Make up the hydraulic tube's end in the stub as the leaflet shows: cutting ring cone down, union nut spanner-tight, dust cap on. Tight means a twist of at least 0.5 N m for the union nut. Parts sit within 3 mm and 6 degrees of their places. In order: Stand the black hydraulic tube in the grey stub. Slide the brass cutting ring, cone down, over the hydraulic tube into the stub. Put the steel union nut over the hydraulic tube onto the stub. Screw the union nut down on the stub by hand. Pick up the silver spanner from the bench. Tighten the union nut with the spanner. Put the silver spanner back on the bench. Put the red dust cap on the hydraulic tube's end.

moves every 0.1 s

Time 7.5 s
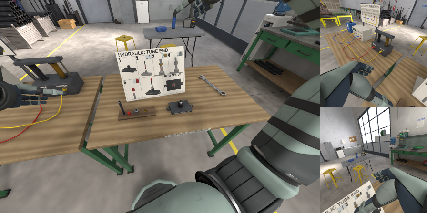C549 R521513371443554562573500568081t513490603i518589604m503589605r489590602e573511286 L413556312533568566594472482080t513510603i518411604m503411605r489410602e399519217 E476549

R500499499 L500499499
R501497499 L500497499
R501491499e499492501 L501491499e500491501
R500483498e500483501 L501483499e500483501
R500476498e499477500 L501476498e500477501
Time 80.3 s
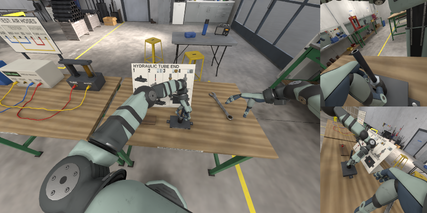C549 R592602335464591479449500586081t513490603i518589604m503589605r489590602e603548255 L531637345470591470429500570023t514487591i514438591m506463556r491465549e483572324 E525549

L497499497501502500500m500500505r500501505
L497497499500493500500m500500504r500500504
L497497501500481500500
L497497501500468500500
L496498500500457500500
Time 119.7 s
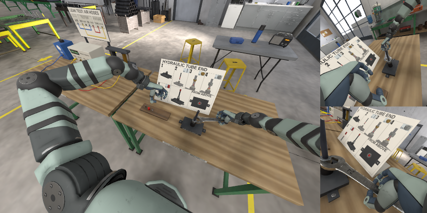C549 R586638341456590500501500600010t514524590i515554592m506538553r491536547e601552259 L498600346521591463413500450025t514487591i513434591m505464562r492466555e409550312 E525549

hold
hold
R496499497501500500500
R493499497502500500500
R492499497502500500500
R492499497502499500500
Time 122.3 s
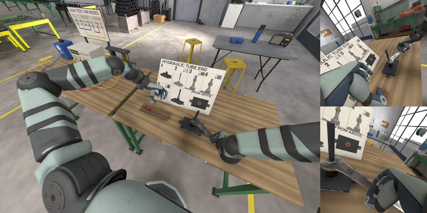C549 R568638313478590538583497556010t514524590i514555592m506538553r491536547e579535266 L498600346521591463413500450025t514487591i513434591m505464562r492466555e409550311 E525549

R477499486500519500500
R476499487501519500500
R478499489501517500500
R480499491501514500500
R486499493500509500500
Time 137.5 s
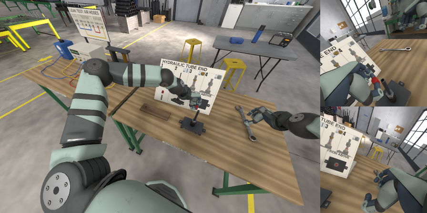C549 R596600320468591527565500576022t514516591i513563592m506537562r492534555e595518228 L547609342530591470429500429005t515475590i515450592m506463555r492465549e448547326 E525549

hold
L498499500
hold
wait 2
L503500496499500499500
L507500493
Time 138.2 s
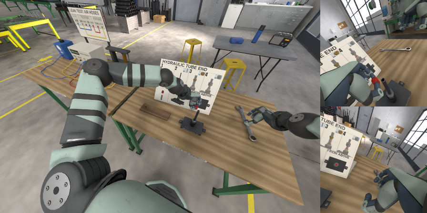C549 R596600320468591527565500576022t514516591i513563592m506537562r492534555e595518228 L547609342530591470429500429005t515475590i515450592m506463555r492465549e448547326 E525549

L508501492499500499500
L506502493499500498500
L503503495499500499500i501504497
L500503497
L499503499
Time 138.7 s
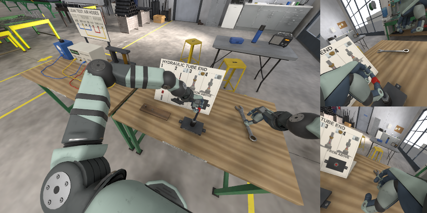C549 R596600320468591527565500576022t514516591i513563592m506537562r492534555e595518228 L550611339531590468429500429005t515475590i515450591m506463555r492465549e450548326 E525549

L499503499
hold
hold
hold
L498504499
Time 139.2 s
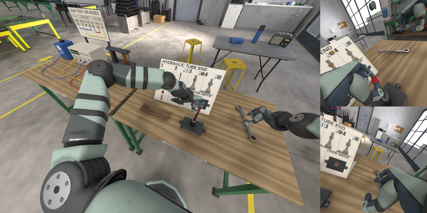C549 R596600320468591527565500576022t514516591i513563592m506537562r492534555e595518228 L550611339532589468429500429005t515475590i515450591m506463555r492465549e450549326 E525549

L497507498
L497509498e499509503
L498508499
hold
hold
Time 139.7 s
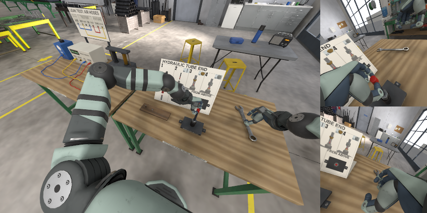C549 R596600320468591527565500576022t514516591i513563592m506537562r492534555e595518228 L549614339531590468429500429005t515475590i515450591m506463555r492465549e450551327 E525549

hold
hold
L499499499
L499500499
L499502499
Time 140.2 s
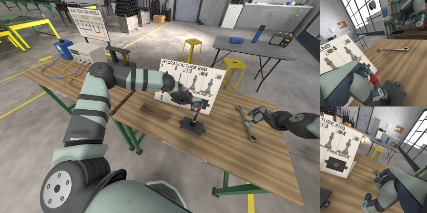C549 R596600320468591527565500576022t514516591i513563592m506537562r492534555e595518228 L549614339531590468429500429005t515475590i515450591m506463555r492465549e450551327 E525549

L499504498
L499503498
hold
hold
L500500500
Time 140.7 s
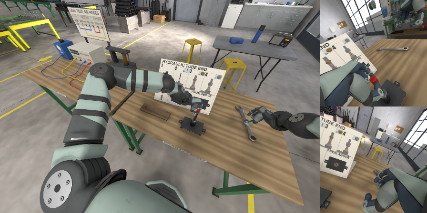C549 R596600320468591527565500576022t514516591i513563592m506537562r492534555e595518228 L549615339531589468429500429005t515475590i515450591m506463555r492465549e450551327 E525549

L501500501
L501500501
L500501500
hold
hold
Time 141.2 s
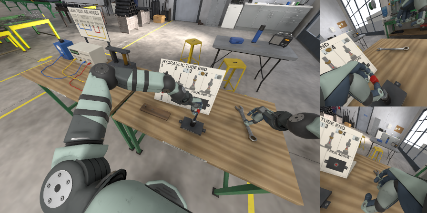C549 R596600320468591527565500576022t514516591i513563592m506537562r492534555e595518228 L550616339531590468429500429005t515475590i515450591m506463555r492465549e450552327 E525549

hold
L500501499
L500502500
hold
L499500499
hold
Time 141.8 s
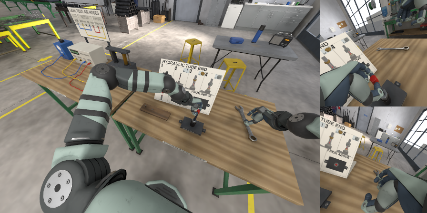C549 R596600320468591527565500576022t514516591i513563592m506537562r492534555e595518228 L550617339531590468429500430005t515474590i515450591m506463555r492465549e451552327 E525549

hold
Lt500498499i501503499
Lt500499500i500501500
Lt500501500i500499500
hold
Lt500501500
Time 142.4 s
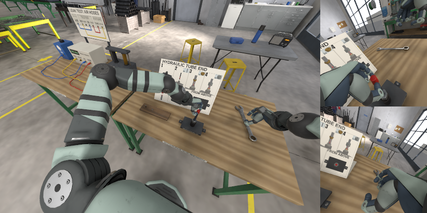C549 R596600320468591527565500576022t514516591i513563592m506537562r492534555e595518228 L550617339531590468429500429007t515475590i515448591m506463555r492465549e451552328 E525549

Lt500502500i500499500
Lt499504500i499497500
Li499496500
Lt499502500m500500502r500501502
Lt500499500i500498500m500500504r500501504
L499498500t500501500i500497500m500500505r500501505
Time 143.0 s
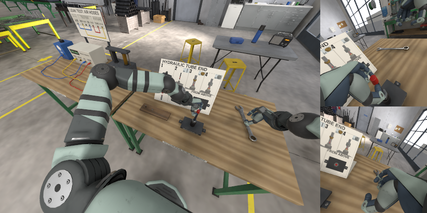C549 R596600320468591527565500576022t514516591i513563592m506537562r492534555e595518228 L550617339531590468429500429012t514479590i514444591m506463557r492466551e451552327 E525549

L496492503t499504500i499494500m500500505
L491486506t499508501i499491500r500500502
L480483507t498509501i498490500r500500501
L470483507i499493500r500500501
L463483507t500504500
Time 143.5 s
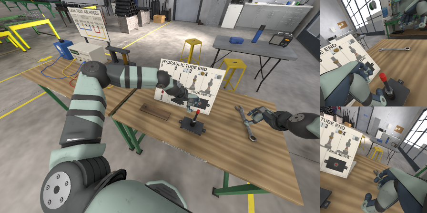C549 R596600320468591527565500576022t514516591i513563592m506537562r492534555e594518228 L542610342531590468429500429027t512488591i513433591m506463562r492466555e443549326 E525549

L461485506
L468489505
L479493503
L490496501
hold
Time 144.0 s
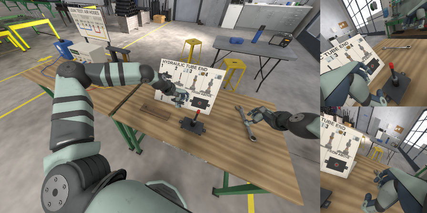C549 R596600320468591527565500576022t514516591i513563592m506537562r492534555e595518228 L529605345532589468429500429029t513490591i513432591m506463562r492466555e430548322 E525549

hold
hold
hold
hold
hold
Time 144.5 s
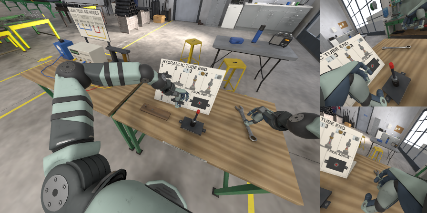C549 R596600320468591527565500576022t514516591i513563592m506537562r492534555e595518228 L529605345531589468429500429029t513490591i513432591m506463562r492466555e430548322 E525549

hold
hold
hold
hold
hold
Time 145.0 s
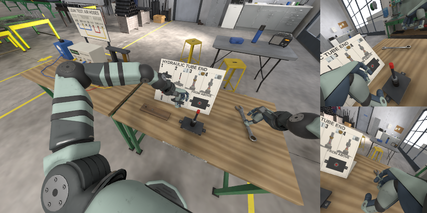C549 R596600320468591527565500576022t514516591i513563592m506537562r492534555e595518228 L529605345531589468429500429029t513490591i513432591m506463562r492466555e430548322 E525549

done
